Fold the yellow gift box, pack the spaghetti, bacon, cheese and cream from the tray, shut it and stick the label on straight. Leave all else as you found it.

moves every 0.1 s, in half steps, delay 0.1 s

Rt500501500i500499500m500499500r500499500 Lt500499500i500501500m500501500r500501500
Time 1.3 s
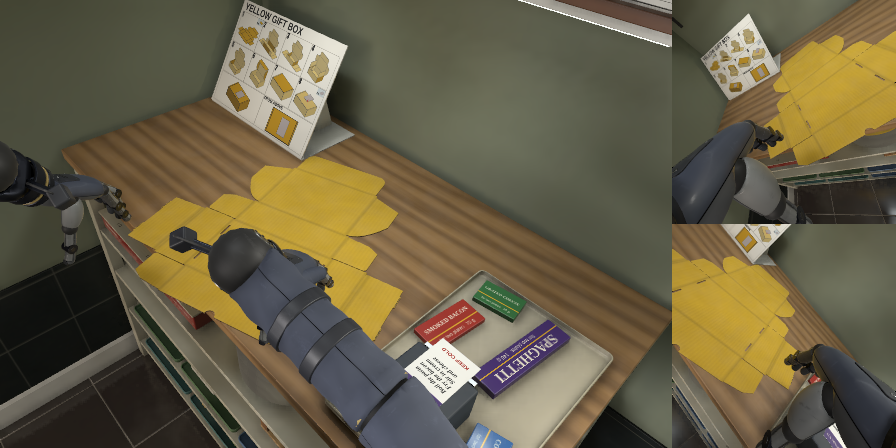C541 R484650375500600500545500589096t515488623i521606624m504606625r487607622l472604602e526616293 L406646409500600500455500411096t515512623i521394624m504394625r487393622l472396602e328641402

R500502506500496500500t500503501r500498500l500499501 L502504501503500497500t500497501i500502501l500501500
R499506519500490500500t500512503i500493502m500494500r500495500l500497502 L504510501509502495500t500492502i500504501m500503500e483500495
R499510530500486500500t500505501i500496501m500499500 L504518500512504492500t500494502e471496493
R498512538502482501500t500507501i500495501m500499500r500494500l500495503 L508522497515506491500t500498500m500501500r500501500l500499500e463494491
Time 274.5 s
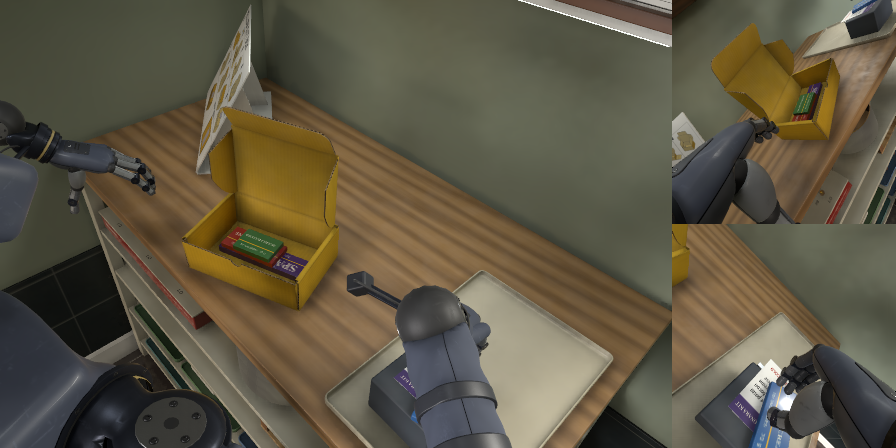C541 R538657359499600500559501581024t515525625i521566626m504562625r488571622l472560609e531618259 L399656444517598505404517477096t515524616i522382616m504381618r488381614l472386595e296621405

Rt500506500i500494500m500495500r500495500l500495500
Rt499506500i500494500m500495500r500495500l500496500
Rt499506500i500494500m500495500r500495500
Rt500506500i500494500m500494500r500495500
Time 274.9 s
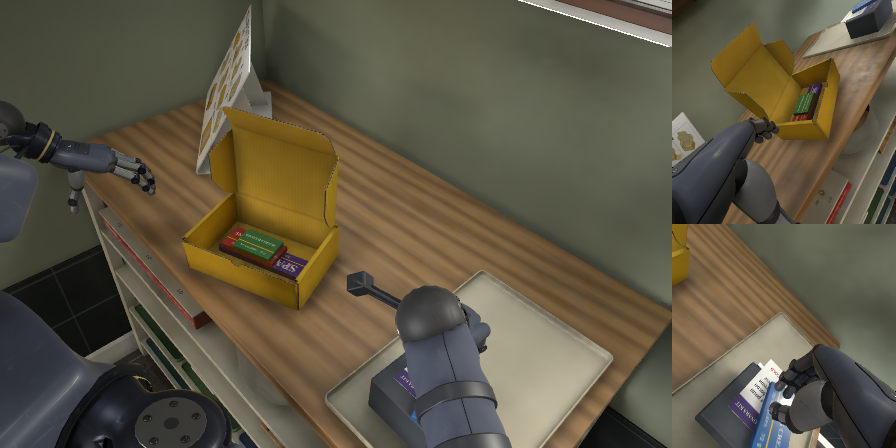C541 R538657359499600500559501581010t515532625i521558626m504556626r488565622l472554609e531618259 L399656444517598505404517477096t515524616i522382616m504381618r488381614l472386595e296621405

Rt500506500i500494500r500495500
Rt500505500i500494499r500496500
Rt500500501i501502501m500501500
Rt499485503i501518504m499511503r499504502l499502501
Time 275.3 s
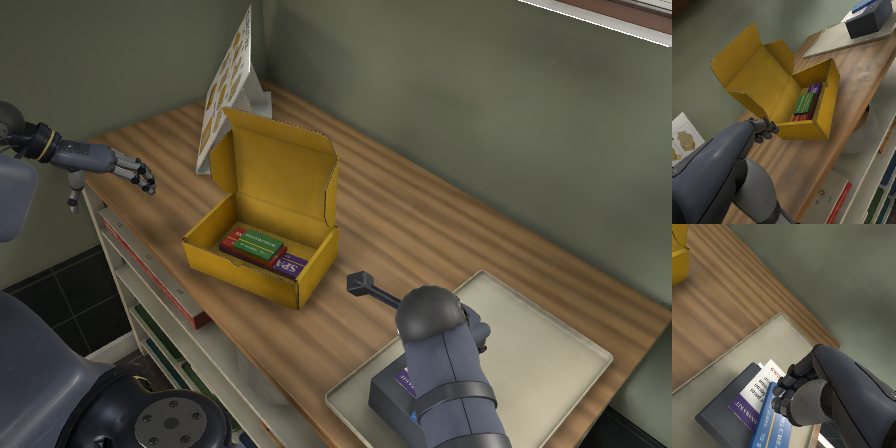C541 R538657359499600500559501581000t515538625i521551626m504551626r488559622l472553609e531618259 L399656444517598505404517477096t515524616i522382616m504381618r488381614l472386595e296621405

Rt500467502i501535503m499532504r499517504l497512503
Rt500458498i500545498m500542502r499533503l496530501
Rt501466496i499532496m501538498r500536499l498539496
Rt500479496r501525498l503535491
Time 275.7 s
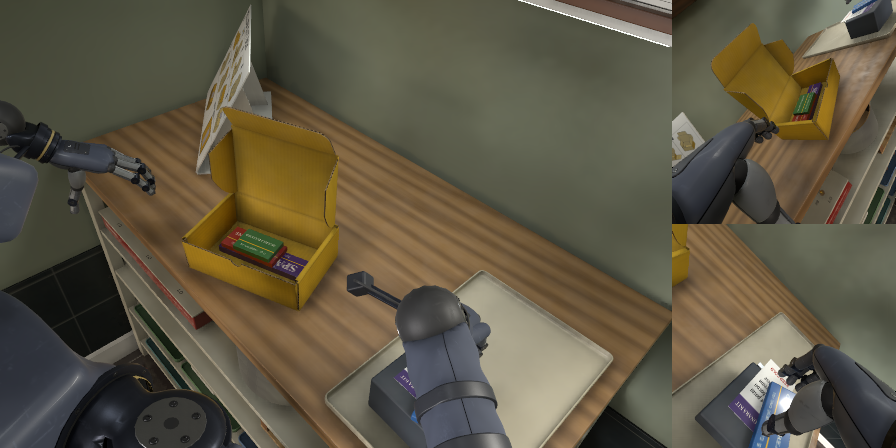C541 R538657359499600500559501581071t515503626i522591628m503587630r487583626l468574612e531618259 L399656444517598505404517477096t515524616i522382616m504381618r488381614l472386595e296621405

Ri500511497m500511497r501513498l503521492
Rt500496499m500507498r500509498l503511495
Ri500506498m500504499r500505498
R501500498500496500500m500502499r500503498
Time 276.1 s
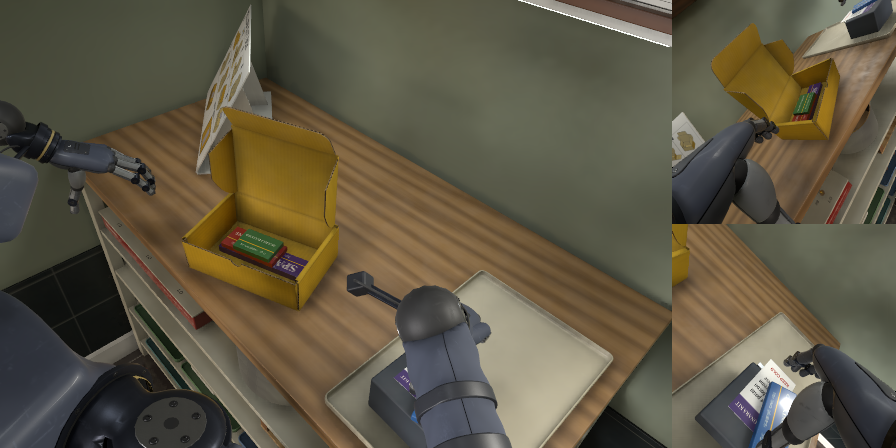C541 R538657359499600500559501581096t515488623i521604625m504605626r487605623l472604603e531618259 L399656444517598505404517477096t515524616i522382616m504381618r488381614l472386595e296621405

R501500498500490500500t500501501r500500499
R501500496500484500500m500499500
R500500494501478498500t500502501i500501500r500499500l500499501
R500500494503474499500
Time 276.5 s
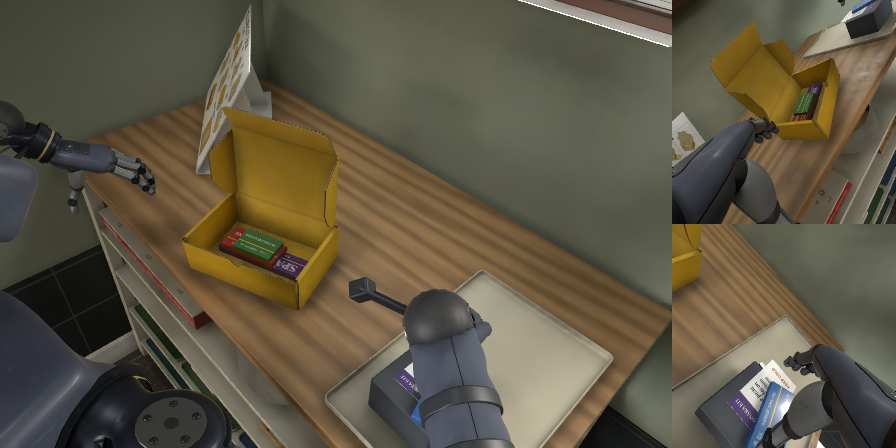C541 R538657359500600499552501586096t515489623i521603625m504605625r488605621l472604602e530618258 L399656444517598505404517477096t515524616i522382616m504381618r488381614l472386595e296621405

R502500494502472501500t500502501i501500500m500498500r500498500
R502500494502470501500l500499501
R503502493502468501500t500502501i500498501r500498500l500499501
R503502493503466499500t500504501i500498501
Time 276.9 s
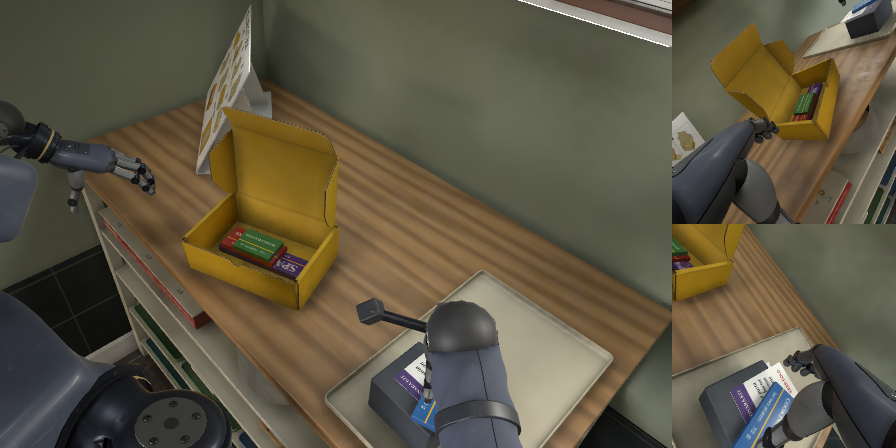C541 R539657357500600501532499595096t515491624i522603625m504603625r488603621l472602603e527617254 L399656444517598505404517477096t515524616i522382616m504381618r488381614l472386595e296621405

R503500493501466498500t500502500m500499500r500498500e496506494
R501500492500464500500t500503501i500501500l500499500e500510496
R501502492502464501500t500499500i500501500m500499500r500498500l499499500
R503502493502464501500t500501500r500498500
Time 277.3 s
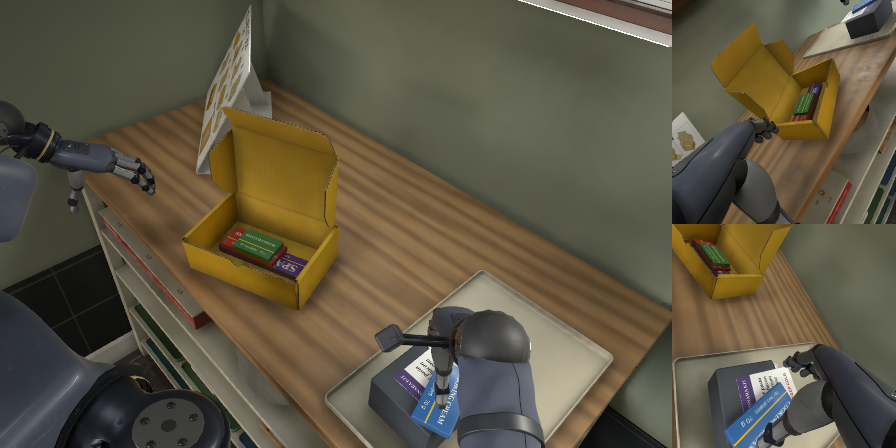C541 R539657356500600502505498600093t515494625i521602626m504603625r488602621l473599605e526618253 L399656444517598505404518477096t515524616i522382616m504381618r488381614l472386595e296621405

R503504493500466500500t500506501i499497501m500498500r500497500l499501500
R502502494500466500500t500502500i500497500m500496500r500498500
R502502494500468500500t500501500i500499500m500499500r500498500
R502502494502470501500t500497499i500502499m500499500
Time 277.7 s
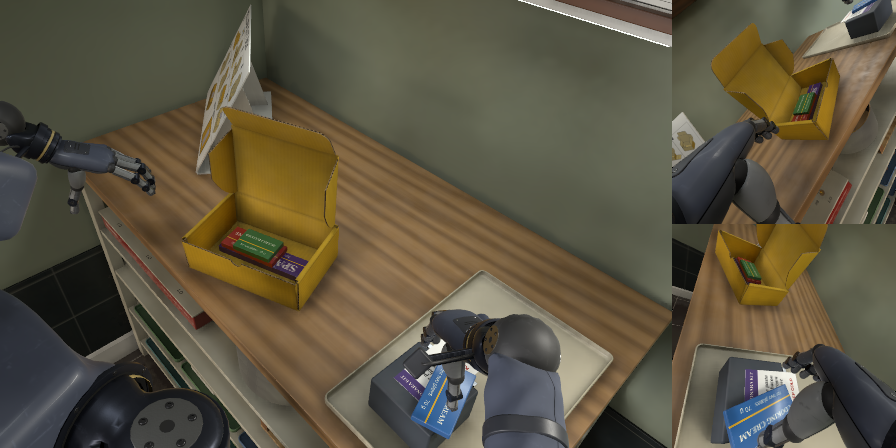C541 R540658354499600502479498598086t515497625i521598626m504600625r488599621l472598606e527619254 L399656443517598505404517477096t515524616i522382616m504381618r488381614l472386595e296620405

R502502494502470501500t499500500i500501500m500499500r500498500l500499501
R502502494500468500500t500506501i500497501m500497500
R502504494500466500500t500503500i500496500m500495500r500498500l500498501
R502504494502466501500t500501499
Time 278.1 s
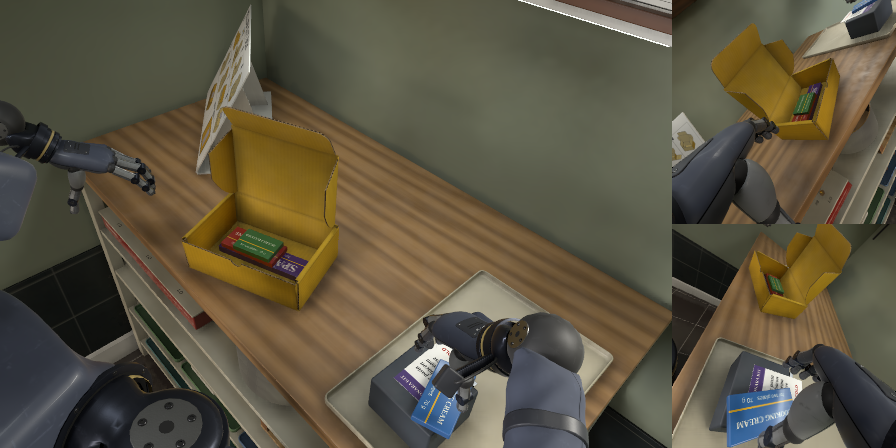C541 R540658353498600503457497590084t515499625i521598626m504598625r488597621l472596607e529620257 L399656443517598505404518477096t515524616i522382616m504381618r488381614l472386595e296620405

R502502494502466501500t500500499i500499499m500497500r500498500l500499500
R500502494500468500500t500498500m500499500l500499500
R500504494500468500500t500505500i500498500m500498500r500498500
R502506494500470500500t500501500i500499500
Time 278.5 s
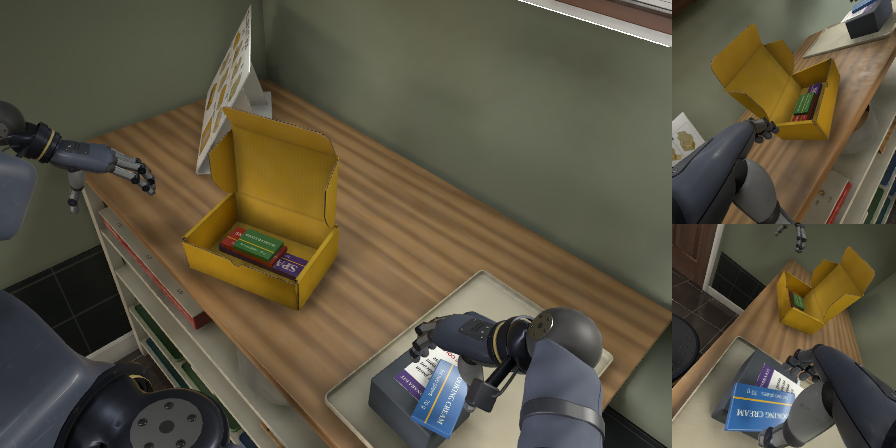C541 R540659352497600503435496576081t515499625i521596626m504594625r488595621l472595607e532620261 L399656443517598505404518477096t515524616i522382616m504381618r488381614l472386595e296620405

R502506494499472502500t500501500i500499500m500499500r500498500l500499501
R502506494499474502500t500506500i500495500m500497500
R501506496500478500500t500499500i500499500m500499500
R501508498500482500500t500504500i500498500m500498500
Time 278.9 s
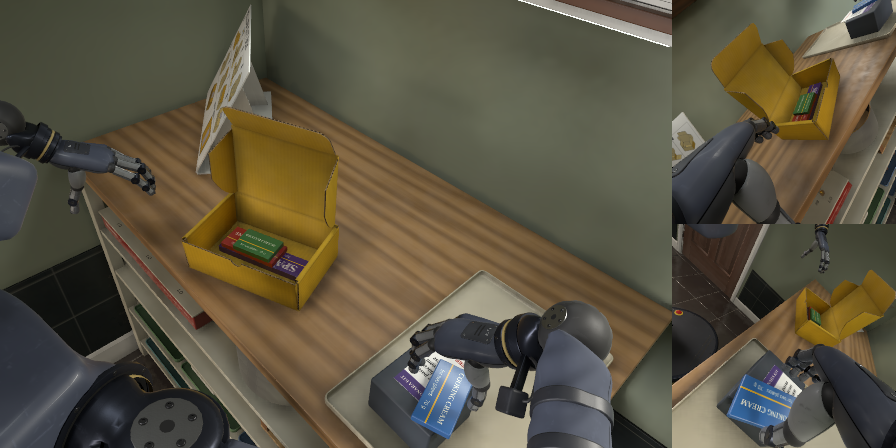C541 R541660350496600503421495561073t515504625i521592626m504592625r488593621l472594607e534621265 L399656444517598505404518477096t515524616i522382616m504381618r488381614l472386595e296620405

R501508498500486500500t500498500r500499500l500499500
R500508500500490500500
R500510500500492500500
R501512498500494500500l500499501
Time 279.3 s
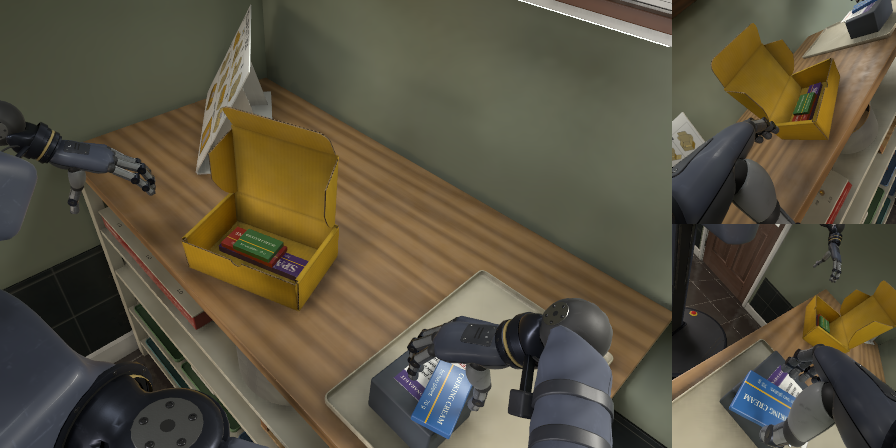C541 R541662350496600503415495553073t515503625i521592626m504591625r488592621l473593608e536621267 L399656444517598505404517477096t515524616i522382616m504381618r488381614l472386595e296620405

R500510500l500498501
R500506500500498500500l500499501
Rl500501500
hold
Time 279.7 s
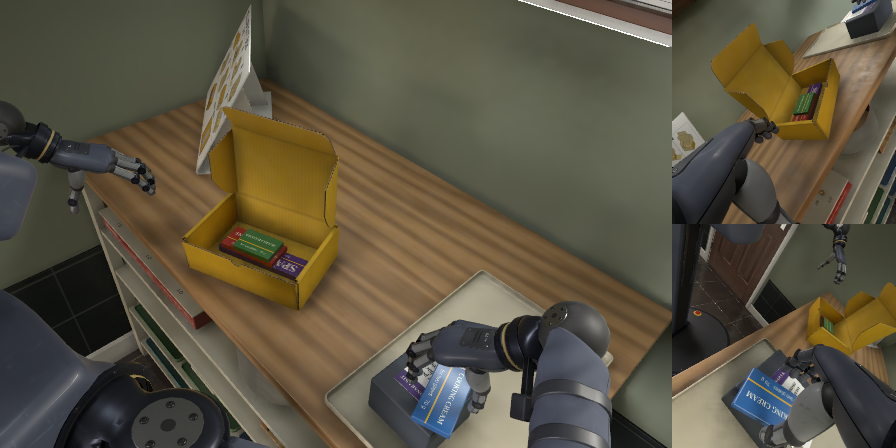C541 R541664350496600503414495551074t515503625i521592626m504591625r488592621l472592608e536622268 L399656444517598505404517477096t515524616i522382616m504381618r488381614l472386595e296620405

hold
R500502500
R500504500
R500508500
R500510500
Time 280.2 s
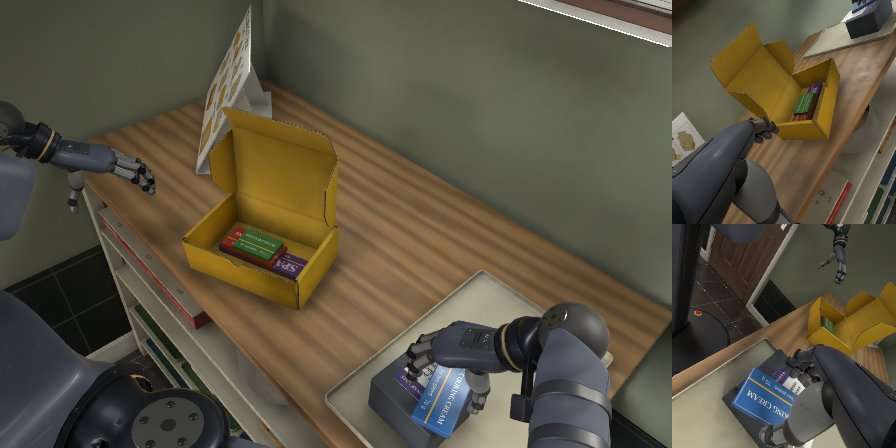C541 R541665350496600503414495551074t515502625i521592626m504591625r488592621l473593608e536622268 L399656444517598505404517477096t515524616i522382616m504381618r488381614l472386595e296620405

R501510498
R501510498
R502512501
R502512501
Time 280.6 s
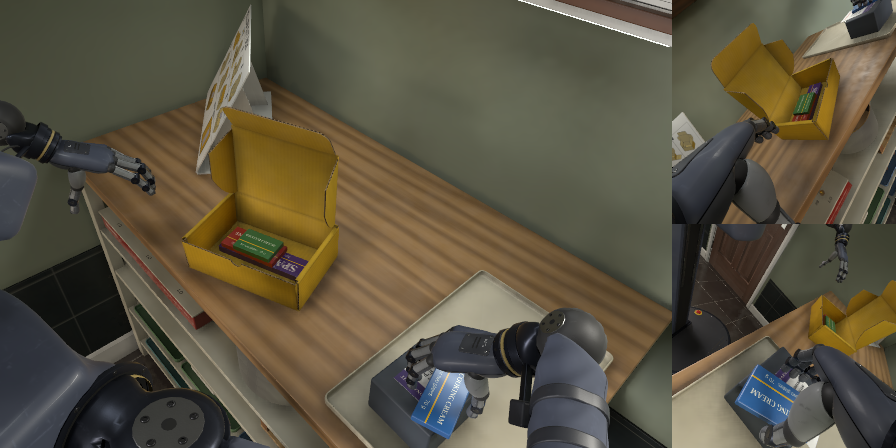C541 R541667350495600503414495551074t515502625i521592626m504591625r488592621l473593608e536622268 L399656443517598505404517477096t515524616i522382616m504381618r488381614l472386595e296620405

R500510500
R501508498
R501506498
hold
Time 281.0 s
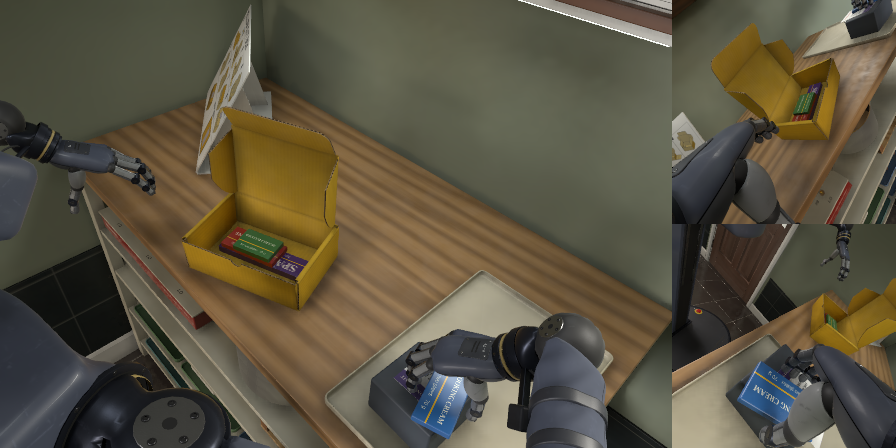C541 R541669350496600503414495551074t515502625i521592626m504591625r488592621l473593608e536622268 L399656444517598505404517477096t515524616i522382616m504381618r488381614l472386595e296620405

hold
R500498500m500501500
Rt500501500i500497500m500496500r500495500l500497501
R500498500t500502500i500496500m500495500r500494500
R501498498i500496500m500495500r500494500l500495501
Rt500502500i500496500m500495500r500495500l500494501
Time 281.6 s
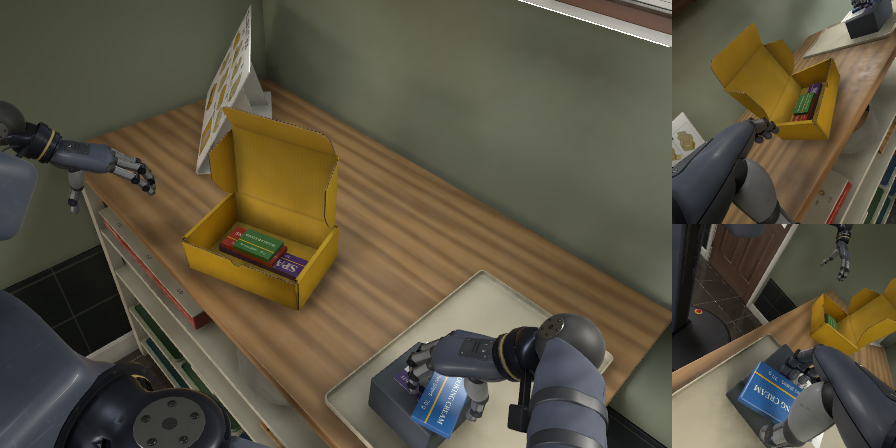C541 R541669350496600503414495551069t515504625i521588626m504587625r488587621l473590609e536622268 L399656444517598505404517477096t515524616i522382616m504381618r488381614l472386595e296620405

Rt500502500i500496500m500495500r500495500l500494500
Ri500496500m500495500r500495500l500495500
Rt500502500i500496500m500495500r500495500l500496500
Rt500502500i500496500m500495500r500495500l500495500
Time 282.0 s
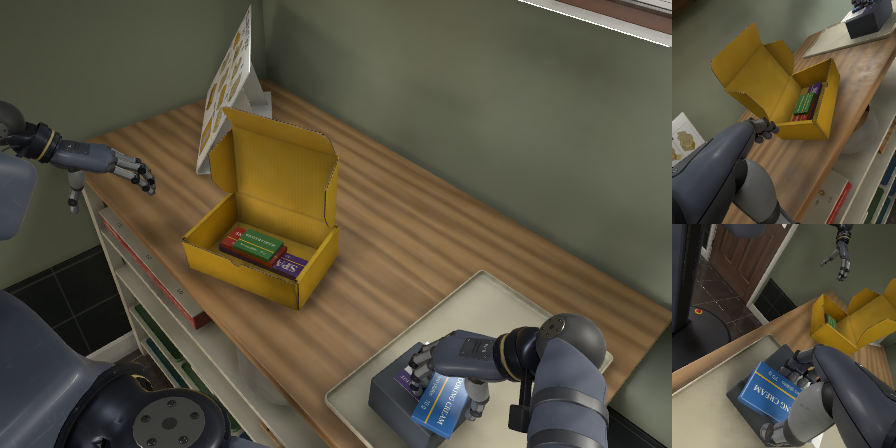C541 R541669350496600503414495551062t515506625i521584626m504582625r488581621l473583609e536622268 L399656444517598505404517477096t515524616i522382616m504381618r488381614l472386595e296620405

Rt500502500i500495500m500495500r500495500
Rt500503500i500495500m500495500r500495500l500496500
Rt500499500i500495500m500500499r500495500l500496500
Rt500498500i500495500m500501500r500501500l500495500
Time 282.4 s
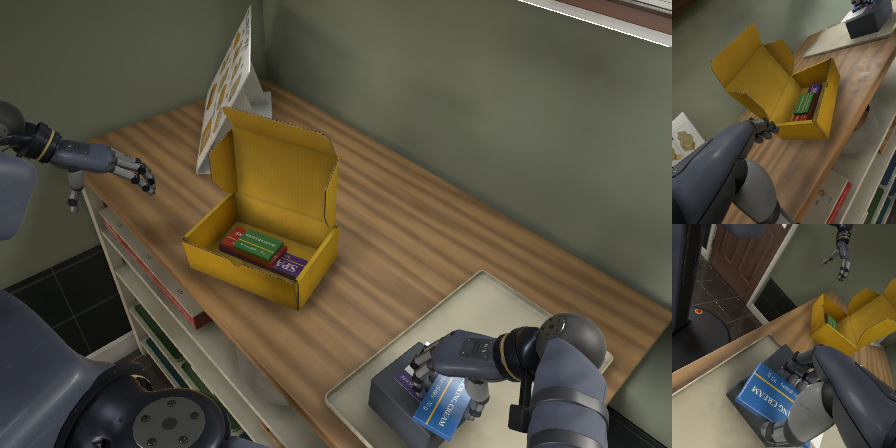C541 R541669350496600503414495551056t515507625i521578626m504577626r488576621l473577609e536622268 L399656444517598505404518477096t515524616i522382616m504381618r488381614l472386595e296620405

Rt500502500i500499500m500499500r499500500
Rt500512500i500497500m500496500
Rt500520499i500493499m500494499r500498500
Rt501521498i500490498m500494499
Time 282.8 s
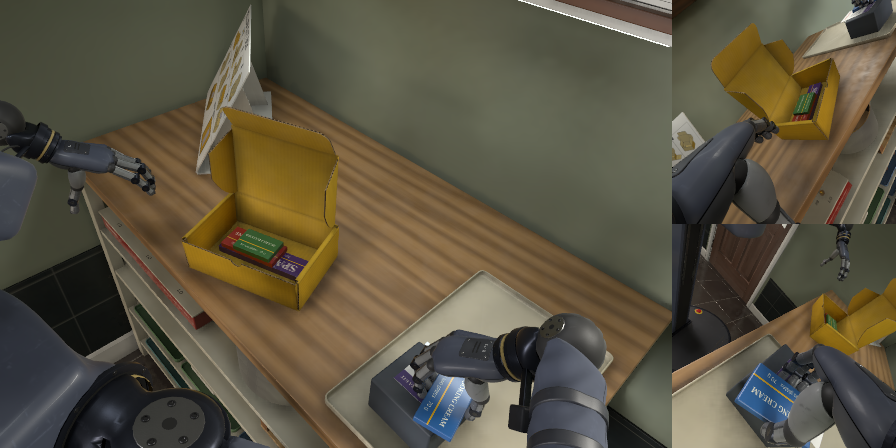C541 R541669350496600503414495551054t515507625i521577626m504576625r487576621l473573609e536622268 L399656443517598505404517477096t515524616i522382616m504381618r488381614l472386595e296620405

R500494500t501521498i500488498m500492499r501497500
R500490500l500498500
R500484500m500492498
R500480500r500497499
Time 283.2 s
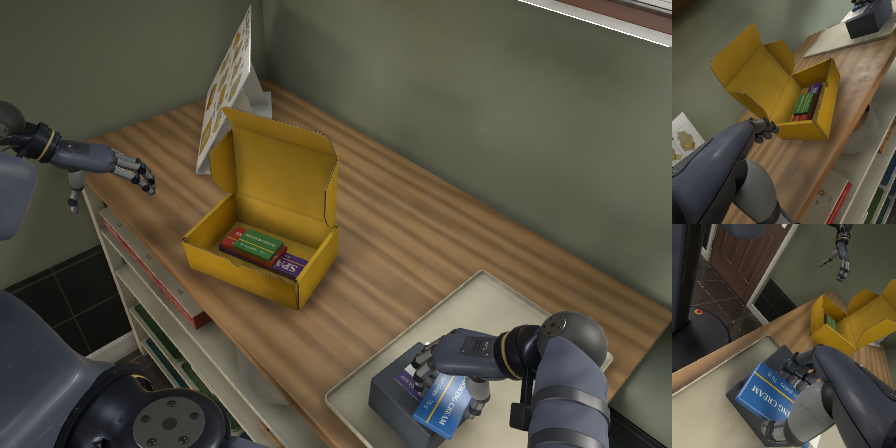C541 R542667350496600503414495551053t516508625i521576626m504576626r488575622l473572609e536622268 L399656444517598505404517477096t515524616i522382616m504381618r488381614l472386595e296620405

R500478500
R500482500
R500490500t499521497
hold
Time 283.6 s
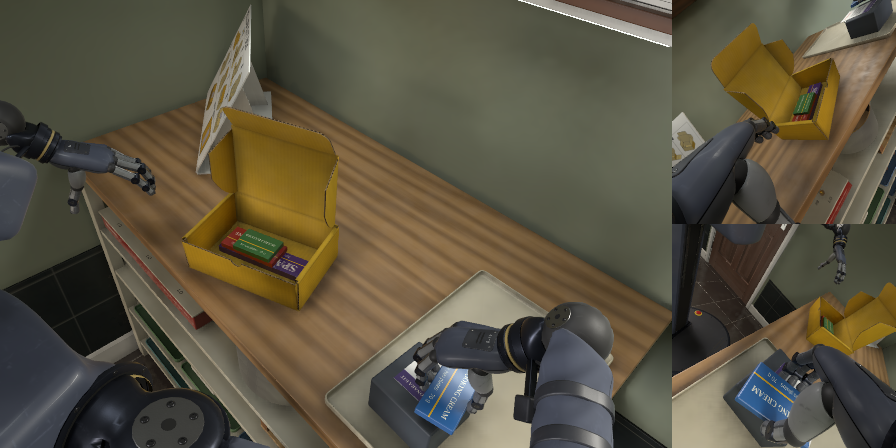C541 R542664350496600503414495551053t516508625i521576626m504575625r487575621l473571609e536622268 L399656444517598505404517477096t515524616i522382616m504381618r488381614l472386595e296620405

hold
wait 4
R497500501
hold
hold
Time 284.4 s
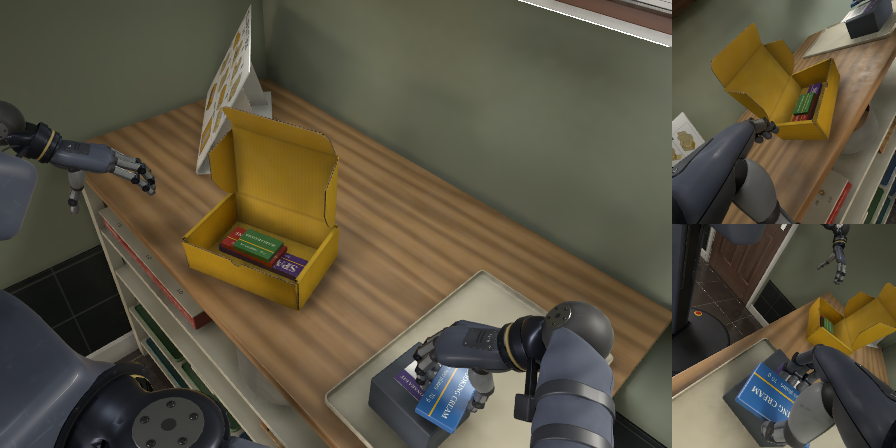C541 R541663350496600503414495551053t516508624i521576626m504575625r487575621l473571609e536622268 L399656444517598505404517477096t515524616i522382616m504381618r488381614l472386595e296620405

hold
R496492505500506500500
R491484511500510500500
R485480516500514500500
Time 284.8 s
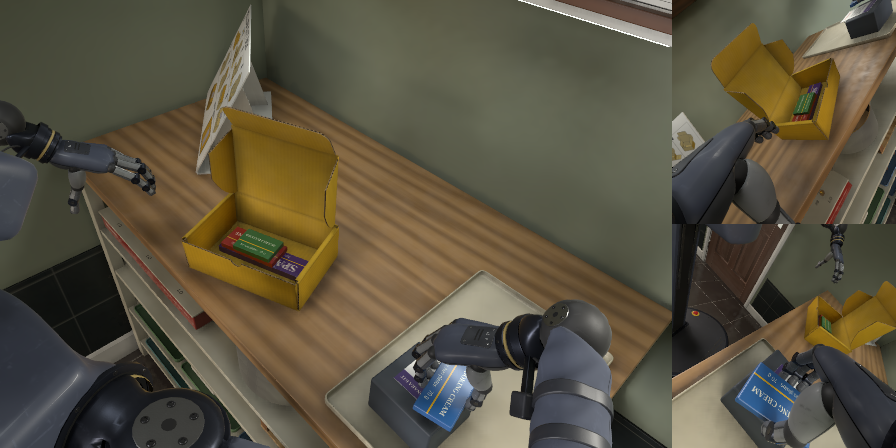C541 R541662351496600503416495553053t516508624i521576626m504575625r487575621l473571609e536621268 L399656444517598505404517477096t515524616i522382616m504381618r488381614l472386595e296620405

R480480522500518500500
R481480527500522500500
R480484529500524500500
R475488529502524501500
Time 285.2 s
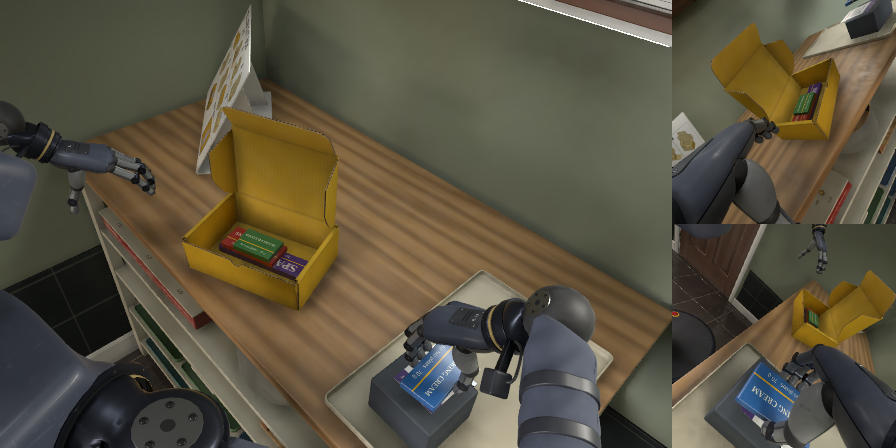C541 R537658356496600503424495565053t516508624i521576626m504575625r487575621l473571609e536621268 L399656444517598505404517477096t515524616i522382616m504381618r488381614l472386595e296620405

R472492532502524501500
R470494537500526500500
R468496543500528500500
R466496547500530500500
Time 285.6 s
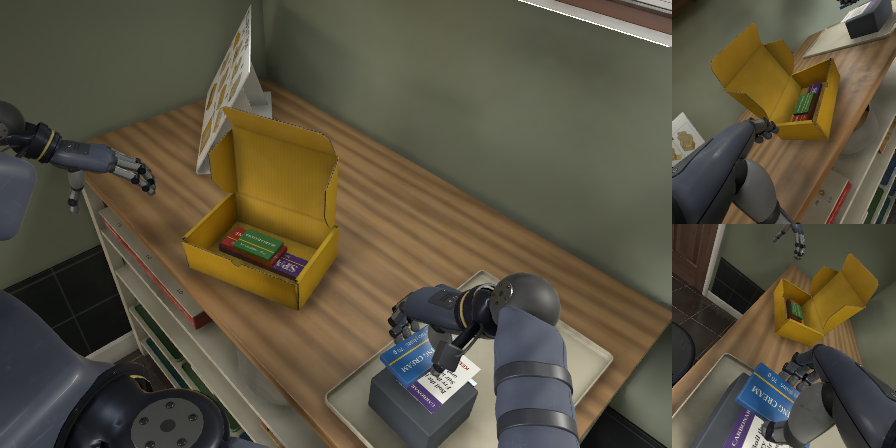C541 R531657364497600504438495578053t516508624i521576626m504575625r487575621l473571609e536621268 L399656443517598505404517477096t515524616i522382616m504381618r488381614l472386595e296620405

R465498550501532498500
R462498552503532499500
R459498553502532501500
R458496552500530500500
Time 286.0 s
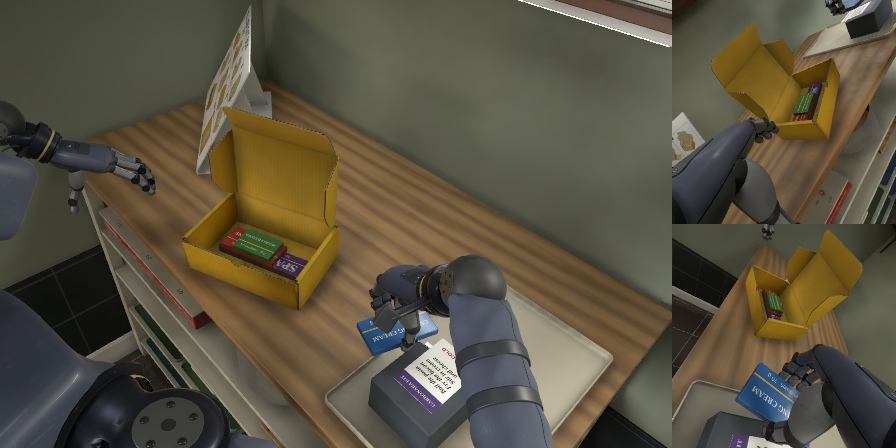C541 R523656375498600505458495591053t516508624i521576626m504575625r487575621l473571609e538622273 L399656444517598505404517477096t515524616i522382616m504381618r488381614l472386595e296620405

R458496552500530500500
R461496553502530501500
R462496556502530501500
R460498557500528500500e517500576 Le501500498
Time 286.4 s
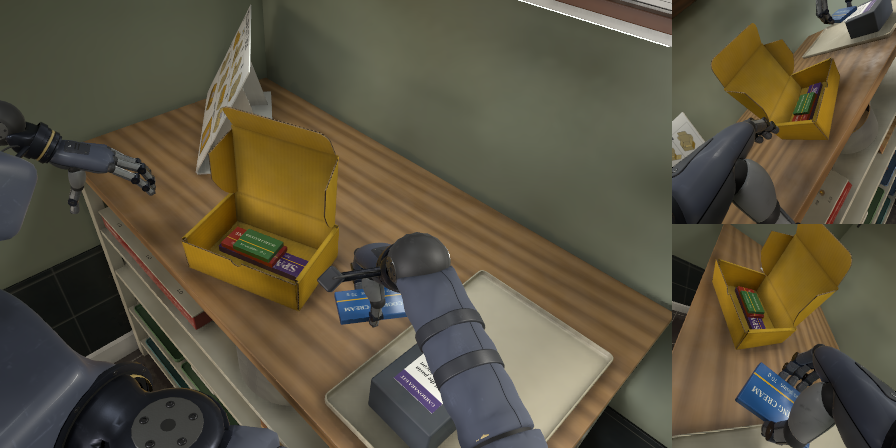C541 R514656386499600505480495598053t516508624i521576626m504575625r487575621l473571609e542624284 L399656444517598505404517477096t515524616i522382616m504381618r488381614l472386595e296620405

R459498559500528500500
R459500559500528500500
R455502557500528500500t498522498m501493498r500498500
R452500554500526500500
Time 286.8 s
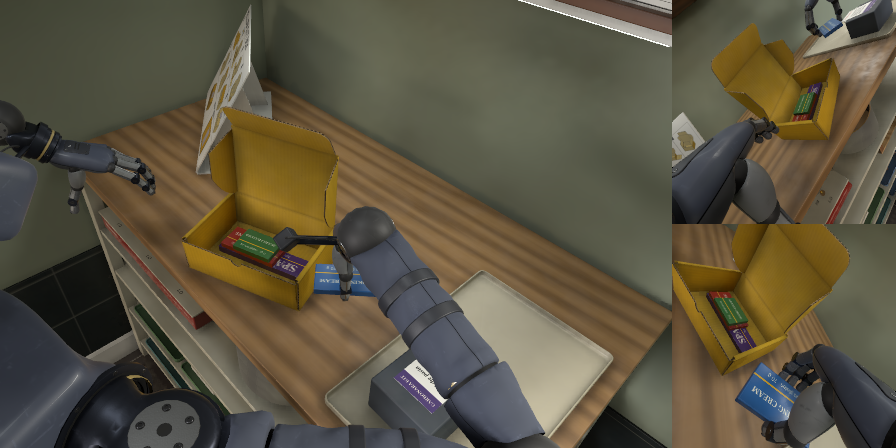C541 R505656399500600505501495600053t516508624i521576626m504575625r487575621l473571609e545624301 L399656444517598505404518477096t515524616i522382616m504381618r488381614l472386595e296620405

R448498550500524500500
R437498544501522498500e488492594
R428500540501518498500e480490598
R421502541500516500500t501522498e469492604
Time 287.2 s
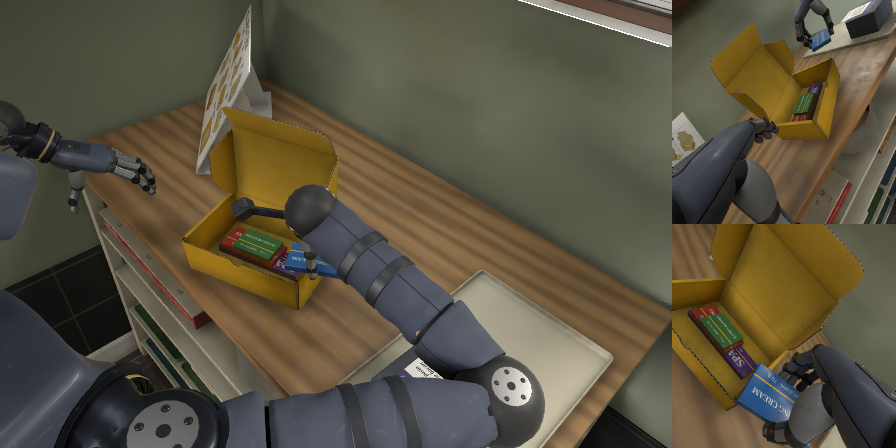C541 R493656410501600505518495598053t514508624i521576626m504575625r487575622l473571609e544624323 L400656444517598505404517477096t515524616i522382616m504381618r488381614l472386595e296620405

R420506543500516500500e459494606
R425504543500514500500e457494597
R430504539502512501500e452498586
R439508540502510501500e453498574
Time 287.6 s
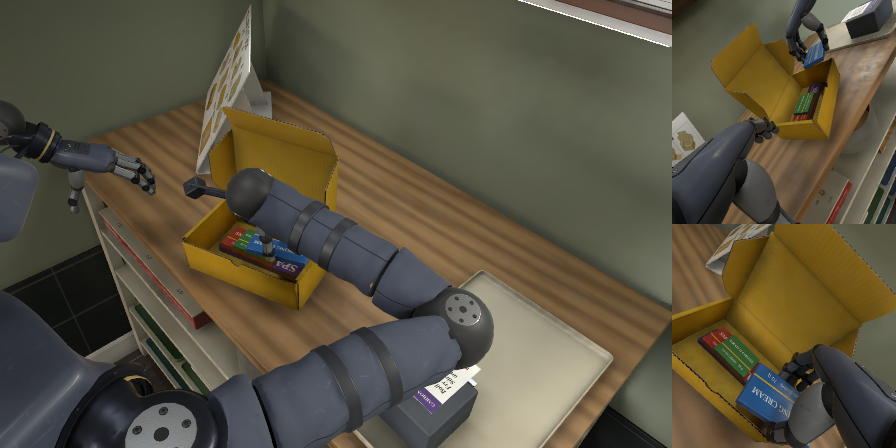C541 R476657420502600505529495596053t515508624i521576626m504575625r487575622l473571609e536622345 L399656444517598505404517477096t515524616i522382616m504381618r488381614l472386595e296621405

R447512546500508500500
R455514553500508500500
R464518557500508500500
R475524552t502522498
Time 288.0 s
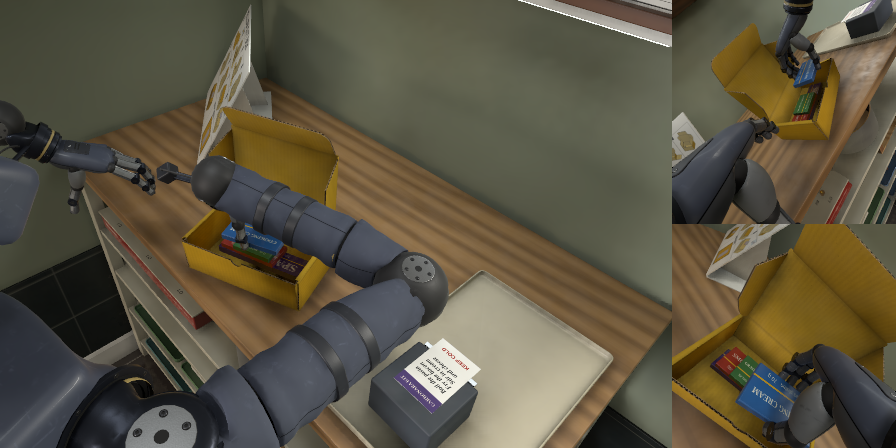C541 R465660430502600505535495593053t515508624i521576626m504575625r487575622l473571609e525623360 L399656444517598505404518477096t515524616i522382616m504381618r488381614l472386595e296621405

R483526547502502501500
R493528538
R501530530
R504532527
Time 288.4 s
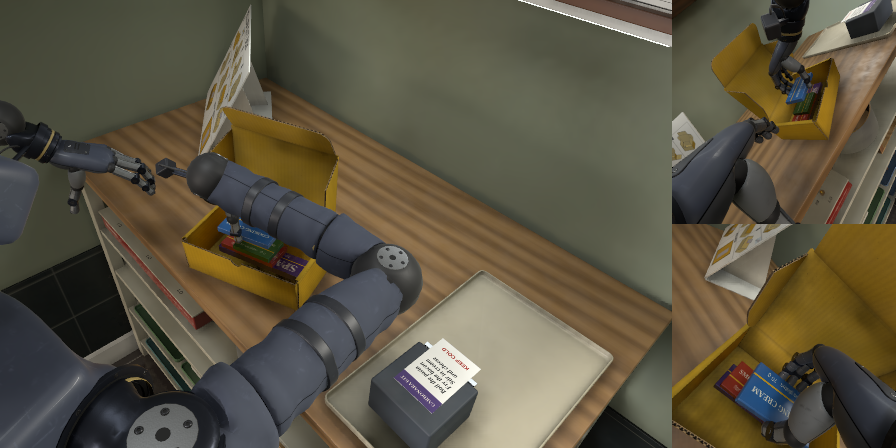C541 R462666440502600505537495593053t516508624i521576626m504575625r487575622l473571609e518626367 L399656444517598505404517477096t515524616i522382616m504381618r488381614l472386595e296621405

R505534526
R504532521e494510504
R505526515
R503512508
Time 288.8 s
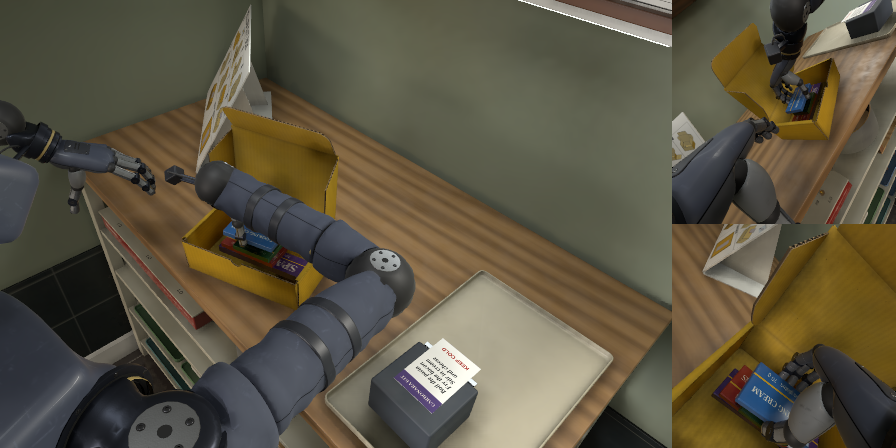C541 R463673445502600505537495593053t516508624i521576626m504575625r487575622l473571609e517629368 L399656444517598505404517477096t515524616i522382616m504381618r488381614l472386595e296621405

hold
hold
hold
R501504498
R499508497
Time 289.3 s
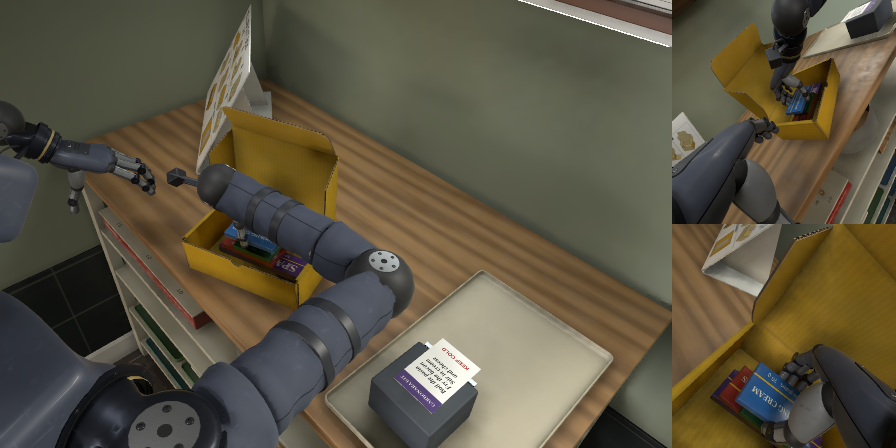C541 R463674446502600505537494593053t516508624i521576626m504575625r487575622l473571609e516630368 L399656444517598505404517477096t515524616i522382616m504381618r488381614l472386595e296621405

R499510497
R499510497
R500510496
R501510496
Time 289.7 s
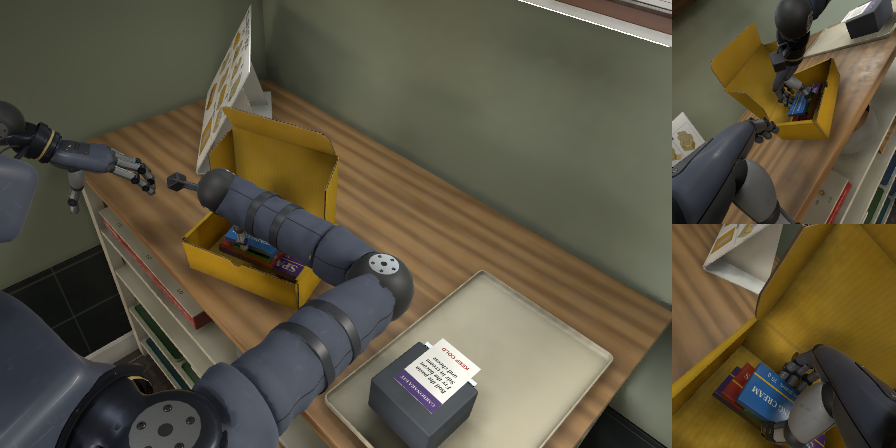C541 R463677445502600505537495593053t516508624i521576626m504575625r487575622l473571609e516631368 L399656444517598505404518477096t515524616i522382616m504381618r488381614l472386595e296621405

R501510498
hold
R500500500
hold
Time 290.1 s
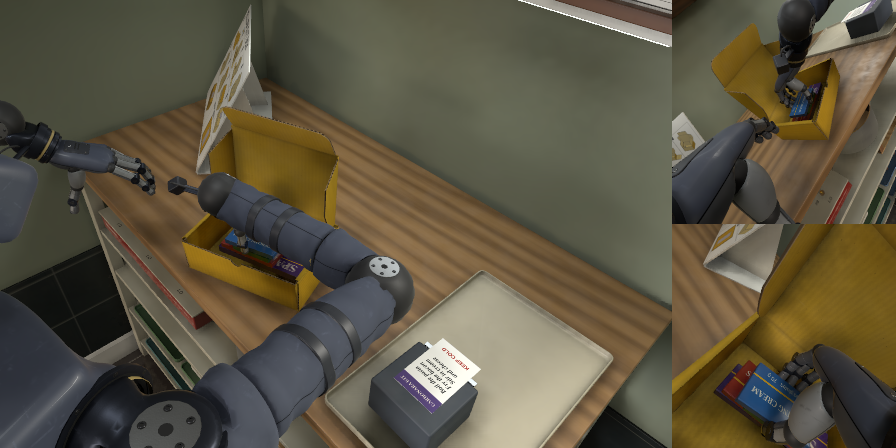C541 R463678445502600505537495593053t516508624i521576626m504575625r487575622l473571609e517632368 L399656443517598505404518477096t515524616i522382616m504381618r488381614l472386595e296621405

R500500500
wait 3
Rt501521498r500497499
Rt500510500i500495499m500497499r500499500
Rt500499500i500501500m500501500r500501500
Rt500498500i500502500m500502500r500502500l500502500
Rt500498500i500503500m500503500r500503500l500504500
Rt500497500i500504500m500504500r500504500l500505500
Rt500496500i500509500m500509500r500510500l501508500
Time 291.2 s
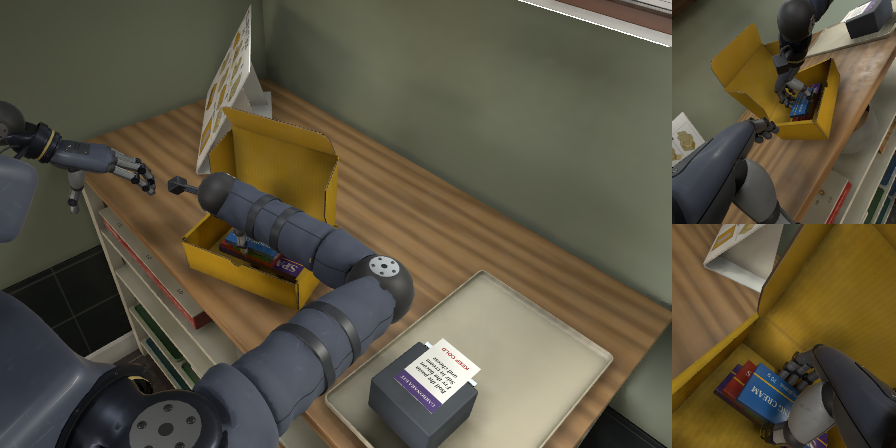C541 R463678445502600505537495593058t516505624i521578626m504577625r487577621l473573609e517632368 L399656444517598505404518477096t515524616i522382616m504381618r488381614l472386595e296621405

Rt499499500i500507500l500511500
Rt499503500
Rt499504500
hold
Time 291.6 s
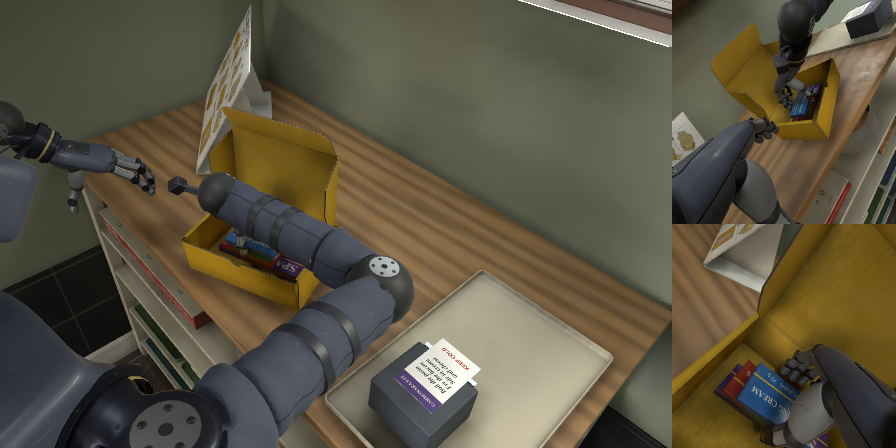C541 R463678445502600505537495593067t515504624i521586626m504586625r487586621l473585609e517632368 L399656444517598505404518477096t515524616i522382616m504381618r488381614l472386595e296621405

R499494497498502499500t500502500l500501500
R499486493
R496476490l500502500
R497466486
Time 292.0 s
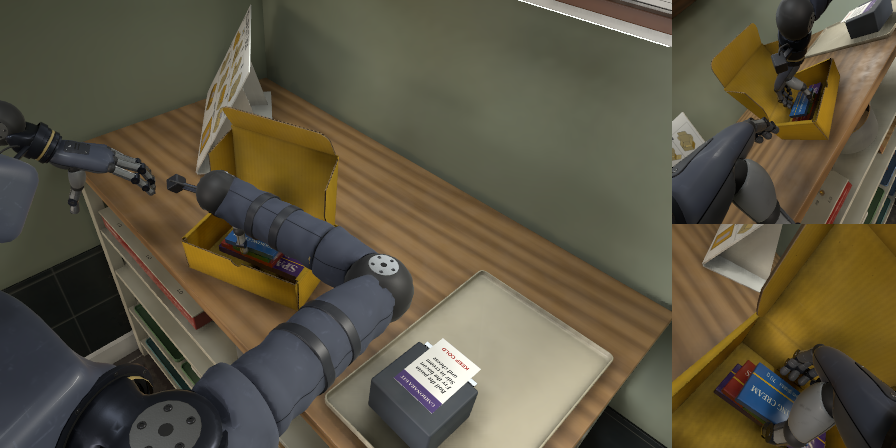C541 R463677444502600504538495592065t515507624i521586626m504586625r487586621l473587609e516632368 L399656444517598505404517477096t515524616i522382616m504381618r488381614l472386595e296621405

R496458483501502498500l500502500
R494454483
R493448480500502500500
R493442475500504500500
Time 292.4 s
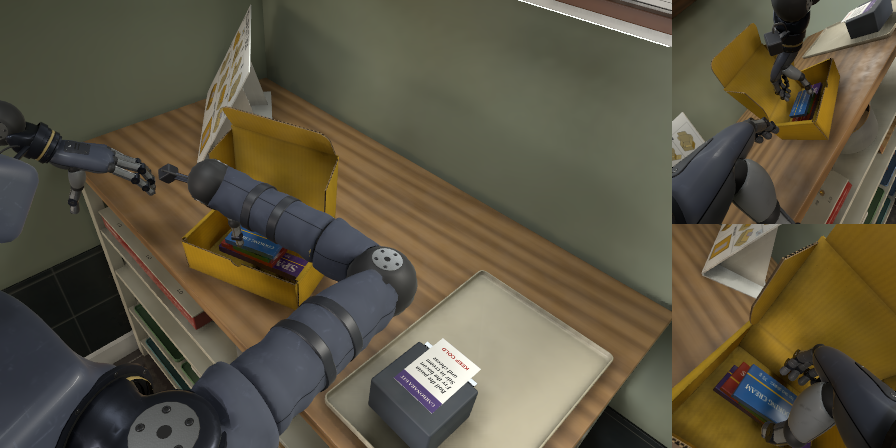C541 R462668441503600505539494592064t515507624i521586626m504586625r487586621l473589609e517628368 L399656444517598505404517477096t515524616i522382616m504381618r488381614l472386595e296621405

R492432473503504499500e500460500
R489424470503502497500l500501500e498450499
R493420474503502497500t500501500l499501500
R497420480505504498500
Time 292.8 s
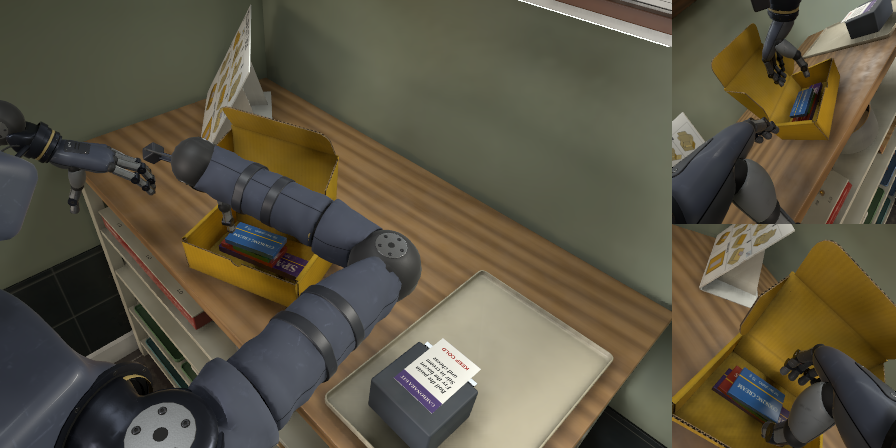C541 R460653435504600507541492591064t515507624i521586626m504586625r487586621l473589609e517619368 L399656444517598505404517477096t515524616i522382616m504381618r488381614l472386595e296621405

R502416486505504498500
R506418490505502498500
R509416495505502498500e497450492
R512416498505502498500e498432484
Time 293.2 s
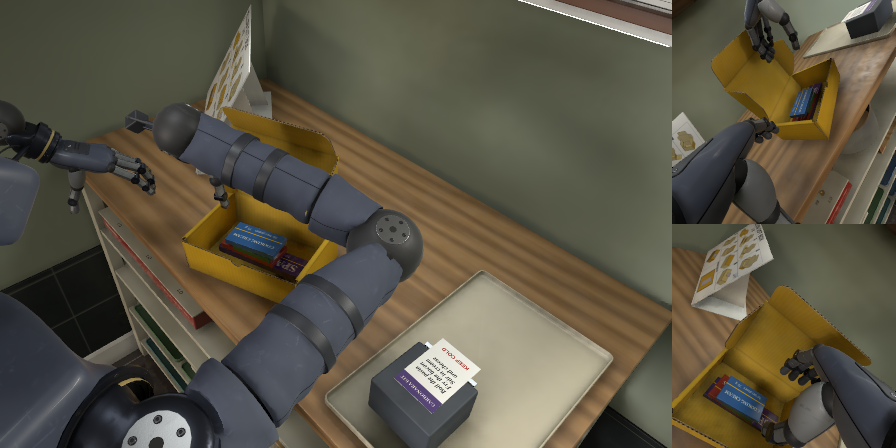C541 R460635432505599511543488590064t515508624i521586626m504586625r487586621l472590609e517610367 L399656444517598505404518477096t515524616i522382616m504381618r488381614l472386595e296621405

R511422500505502498500e497432481
R508432501505500498500e495452485
R513446510505500498500
R519458523506500496500
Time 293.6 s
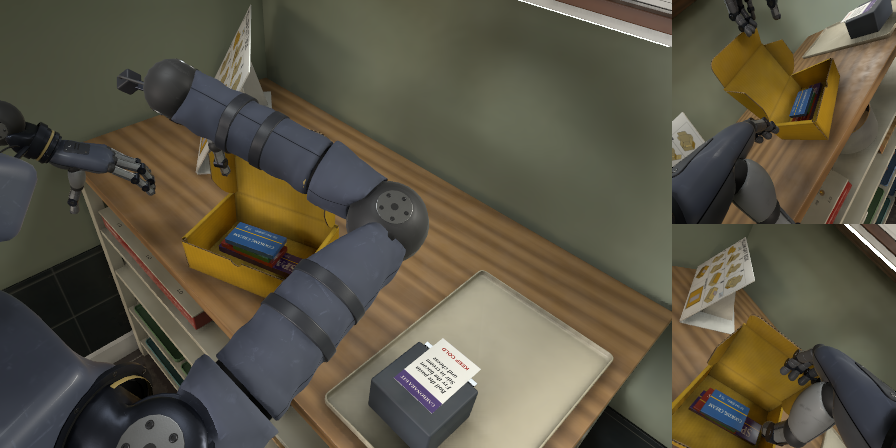C541 R462618432507599515543483589064t515508624i521586626m504586625r487586621l472590609e516597364 L399656443517598505404517477096t515524616i522382616m504381618r488381614l472386595e296621405

R524470536
R529480546503500497500
R527492550
R524506548
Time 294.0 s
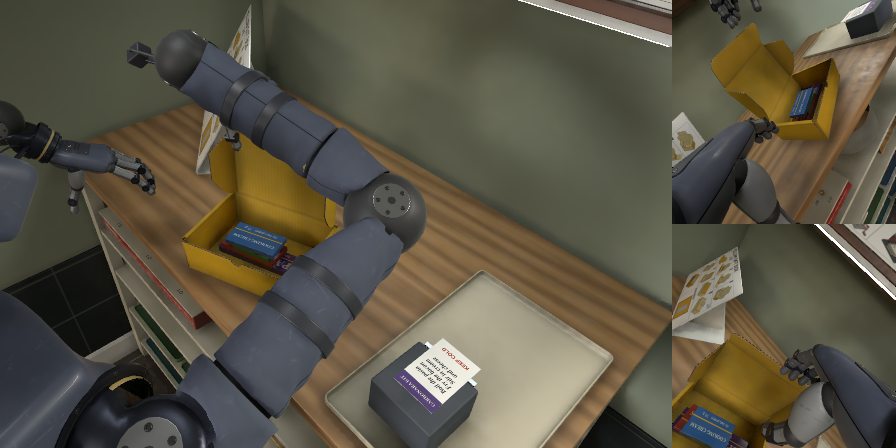C541 R468611439510598518543480588064t515508624i521586626m504586625r487586621l472590609e515595364 L399656444517598505404518477096t515524616i522382616m504381618r488381614l472386595e296621405

R520514542
R518520535
R511528520
R505536509502500501500
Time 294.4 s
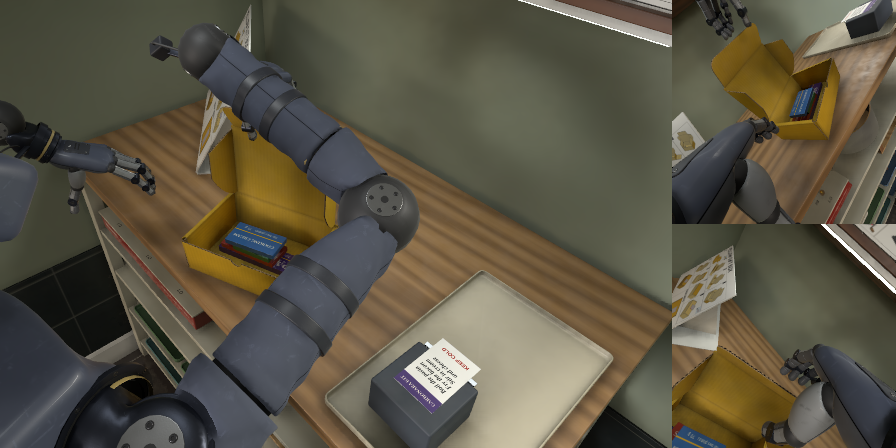C541 R472614449510598518543480588064t515508624i521586626m504586625r487586621l472590609e513598366 L399656444517598505404518477096t515524616i522382616m504381618r488381614l472386595e296621405

R502540501e510516497
R502538501
R500526500
hold
